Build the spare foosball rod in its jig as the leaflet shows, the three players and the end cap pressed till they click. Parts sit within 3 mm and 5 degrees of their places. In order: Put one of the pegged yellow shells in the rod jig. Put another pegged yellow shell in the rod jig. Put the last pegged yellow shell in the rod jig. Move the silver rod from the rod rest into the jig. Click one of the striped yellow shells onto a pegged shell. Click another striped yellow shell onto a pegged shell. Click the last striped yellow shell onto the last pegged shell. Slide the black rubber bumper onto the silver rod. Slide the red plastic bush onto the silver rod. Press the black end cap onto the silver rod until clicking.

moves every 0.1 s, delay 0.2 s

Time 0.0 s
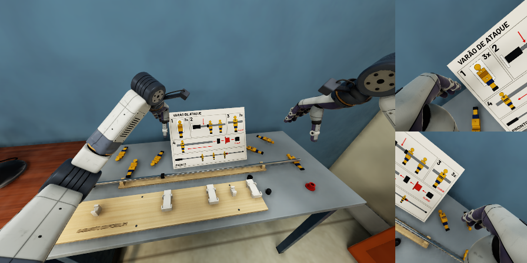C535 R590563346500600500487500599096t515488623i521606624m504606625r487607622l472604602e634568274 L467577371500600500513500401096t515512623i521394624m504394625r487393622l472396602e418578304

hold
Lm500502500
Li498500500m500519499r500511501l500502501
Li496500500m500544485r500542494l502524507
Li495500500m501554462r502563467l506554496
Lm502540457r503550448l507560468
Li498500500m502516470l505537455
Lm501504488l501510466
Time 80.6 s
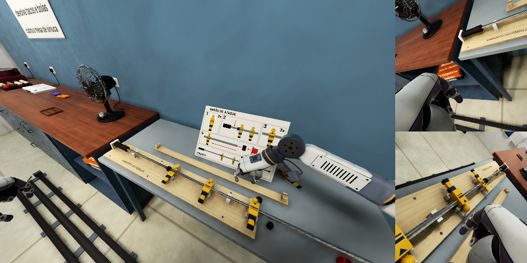C535 R550619333500600503401500515031t515515625i515579626m506543574r490540565l479539559e633578272 L369600299500600500514500401032t515486624i515421625m506457574r490459566l479461560e371594205

R571503503499483499500
R570503504499483499500
R568504507499483499500
R566504512499484499500
R561507520499485499500e487520527
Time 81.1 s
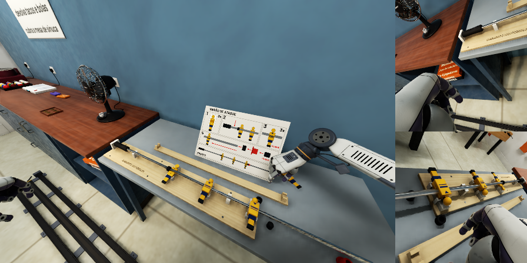C535 R584620334499600502401500488031t515515625i515579626m506543574r490540566l479539559e637569264 L369600299500600500514500401032t515486624i515421625m506457574r490459566l479461560e371594205

R548510534499488499500e477525544
R531512542499492498500
R513511540499496498500
R503508528499498498500
R499504514
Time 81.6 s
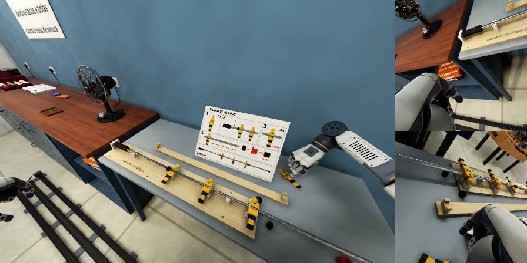C535 R614624346498600501406499465031t515515625i515579626m506543574r490540566l479539559e629578279 L369600299500600500514500401032t515486624i515421625m506457574r490459566l479461560e371594205

hold
hold
hold
hold
hold
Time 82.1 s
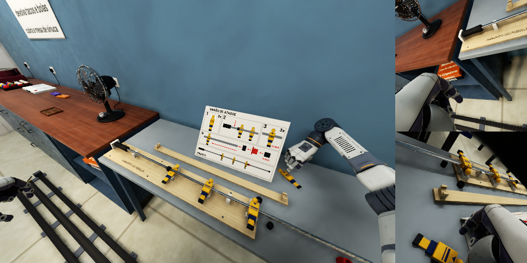C535 R616626353499600500407499463031t515515625i515579626m506543574r490540566l479539559e624580288 L369600299500600500514500401032t515486624i515421625m506457574r490459566l479461560e371594205

R500511498
R501523496500499499500
R501531496
R501529498
R500522499
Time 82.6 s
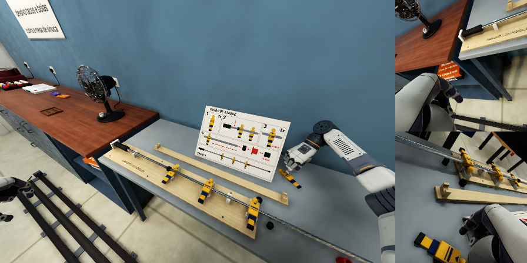C535 R616630352500600500407500463031t515515625i515579626m506543574r490540566l479539559e624582287 L369600299500600500514500401032t515486624i515421625m506457574r490459566l479461560e371594205

R500513500
R500506500
R500504500
hold
hold
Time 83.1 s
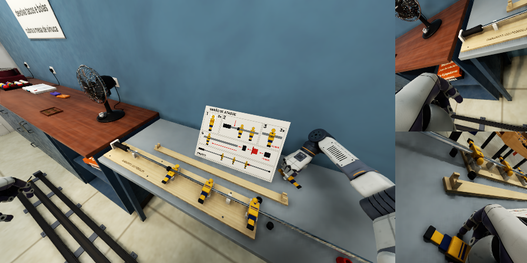C535 R616639352501600500407501462031t515515625i515579626m506543574r490540566l479539559e622585287 L369600299500600500514500401032t515486624i515421625m506457574r490459566l479461560e371594205

hold
Rt500511500i500489500
Rt501509499i501491499r500500499l500500499
Rt500504500i500496500r500501500l500499500
Rt500501500i500497500
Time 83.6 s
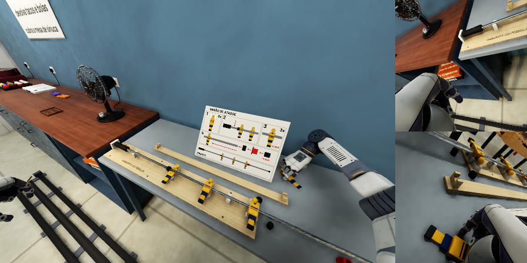C535 R616640352501600500407501462027t515517625i515576626m506543574r490540566l479539559e622585287 L369600299500600500514500401032t515486624i515421625m506457574r490459566l479461560e371594205

Rt501514497i502484497m500500498r500500499l500500499
Rt500503500i500497500m500500501r500500501l501500500
Rt500508498i500492498m500500499r500500499l500501499
Rt501516496i501485495m500500497r500500497l501500498
R500496500t501515496
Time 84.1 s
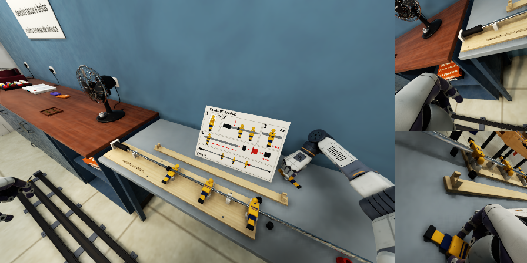C535 R616640352501600500407501462016t515524624i516568626m506543574r490540566l479539559e622585287 L369600299500600500514500401032t515486624i515421625m506457574r490459566l479461560e371594205

R500490500t501513497i502487497m500500497r500500497l501500497
R500479500t501512497i502489497m500500497r500500497
R500470500i502489498m500500497l500500498
R500466500t501510498i502490498m500500497r500500497l500500498
R500469499i501490498m500500497l500500498
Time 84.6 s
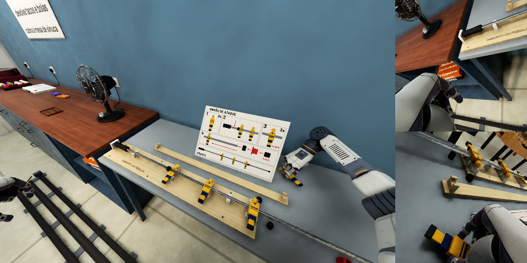C535 R616634352501600500407501462015t515525624i515567625m507543568r490540561l479539555e623584287 L369600299500600500514500401032t515486624i515421625m506457574r490459566l479461560e371594205

R500478499t501507499i501492498m500500497r500501497l500501498
Rt500506499i500493498m500501498
Rt500504499i500495499r500501499l500501499
R500500500499500500500t500504499i500497499m500501501r500501501l500501501
R500500500m500500503r500501502l500500502
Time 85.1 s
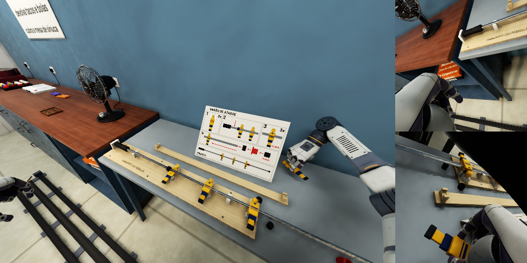C535 R616623352501600500407501462016t515525624i515567625m507544564r490541558l479540552e625580286 L369600299500600500514500401032t515486624i515421625m506457574r490459566l479461560e371594205

Rt500505499i501495499
R499500498t500509498i501491498
R496495486t501513497i502486497m500500499r499500499l500500499
R492489470t501514497m500501498r499501498l500501498e524489466
R483483454501501500500t501513497m500500497r500501497e533477449
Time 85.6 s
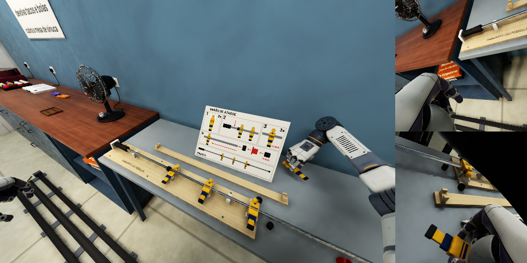C535 R616623352501600500407500462016t515525624i515568625m507544567r490542559l478540554e625580286 L369600299500600500514500401032t515486624i515421625m506457574r490459566l479461560e371594205

R473480445500502501500t501511498i502489497m500501498l500501498e532464442
R460480446500504501500t501508499i501492498e526455447
R449484454500506501500t501506499i501494498e517454459
R439490469500509501500t500505499i500496499m500500501r500500501l501499501
R434494483500511502500t500503499i500497499m500499503r500499502l501499502
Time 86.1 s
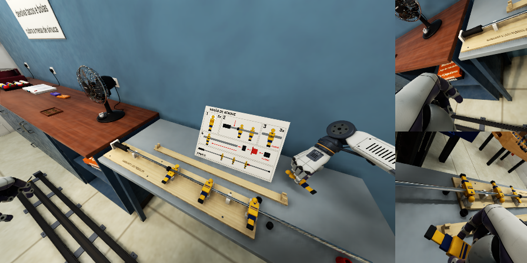C535 R603615329502600501406502465016t515524624i515567625m507545564r490543556l478542551e637567265 L369600299500600500514500401032t515486624i515421625m506457574r490459566l479461560e371593205

R432499498500512502500t500504499m500499503r500499503l501499503
R430502508500513502500t501506499i501494499
R428504516501513502500t501510498i502491498r499500500l500501500
R429506518501513501500t501514497i502487497m500500498r499501498l500501498
R429506519501513501500t501513497
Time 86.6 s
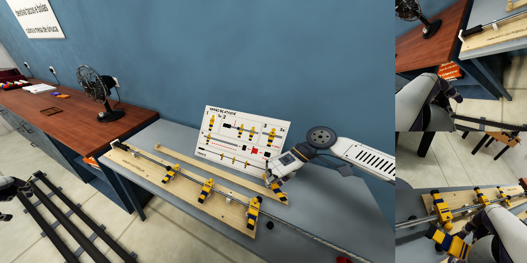C535 R571613325501600500401501484016t515525624i515567625m507544566r490542559l479540554e638565263 L369599299500600500514500401032t515486624i515421625m506457574r490459566l479461560e370593205

R428505519501513500500t501511497i501488497m500501497r500501498l500500498
R429503519502513500500t501510498i501490498
R429503519502513500500t501509498i501491498r500500499
R431504520502513501500t501508499i501492498r500500499
R431505520501513501500t501506499i501493498
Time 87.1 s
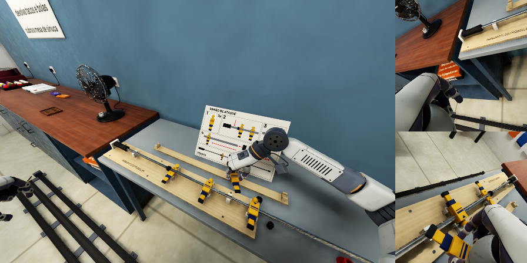C535 R536616334501600501400501506016t515525624i515567625m507545563r490543557l478541551e624586284 L369599299500600499514499401032t515486624i515421625m506457574r490459566l479461560e370593205

R430506519501513500500t500505499i500495499m500500501r500500501l501500501
R428506519501513500500t500504499i500497499m500499502r500499502l501500502
R429506519502513500500m500499503r500499503l501499502
R431506520502513500500m500499503l500499502
R434506520502512500500t500507499i501493499
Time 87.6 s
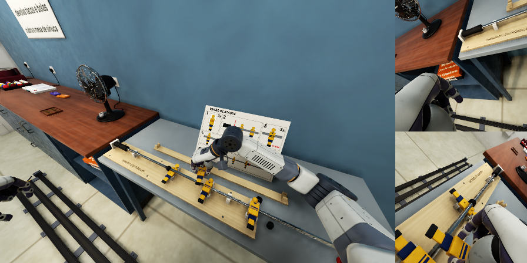C535 R505618342501600502403501525016t515524624i515567625m507545564r490542557l479541552e598596304 L369599299500600499514499401032t515486624i515421625m506457574r490459566l479461560e370593205

R439505518502511500500t500511498i502489498m500501500r500500499l500501500
R450504514501509499500t500513497i502486497m500501498r500501498l500501498
R463503510501507499500t501511497i502488497
R481502507t501508498i501491498m500500497r500501498
R493502503t501506499i501494499m500500499
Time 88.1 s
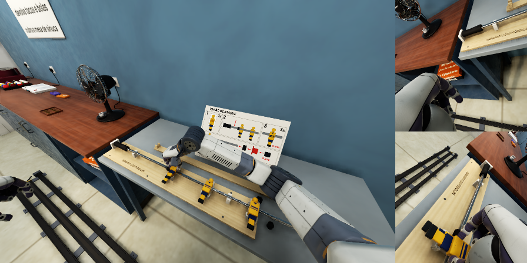C535 R472621352503600502410501544015t514525624i515567625m507545565r490542558l478541552e569598315 L369600299500600499514499401032t515486624i515421625m506457574r490459566l479461560e371593205

R500501501t501505499i501495499m500500501r500499500l501500501
Rt500504500i500496499m500500503r500499502
Rt500503500i500497499m500499503r500499503l501499503
R500503499503501500500t500502500i500498500m500499504r500499503l500499503
R500509497507501499500m500499504r500499503l500499503
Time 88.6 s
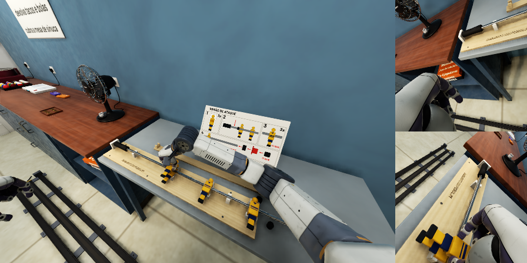C535 R469621353503600503411501546016t515525624i515567625m507545565r490542558l479541552e563597316 L369599299500600500514500401032t515486624i515421625m506457574r490459566l479461560e370593205

R500514496508501499500r500499503l500499502
R500514497m499500503l500499502
R500513499t500501499i500498499r500500502
R500510501l500500501
R500506501t500501500m500500501
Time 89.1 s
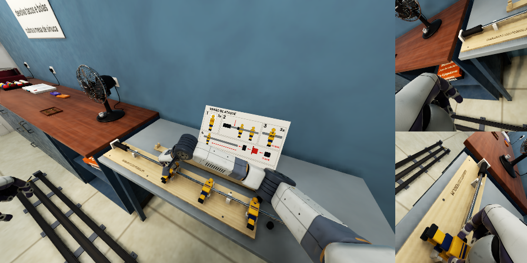C535 R469626352504599511412498547016t515524625i515568626m506543571r490540563l479539557e565600314 L369599299500600500514500401032t515486624i515421625m506457574r490459566l479461560e371593205

R501503500t500504500i500497500r500500501
Rt501509499i501492499r500500499
Rt501514497i501487497m500500497r500500497l501501498
Rt501510498i501488497
Rt501508498i501490497m500500497r500500497l501501498
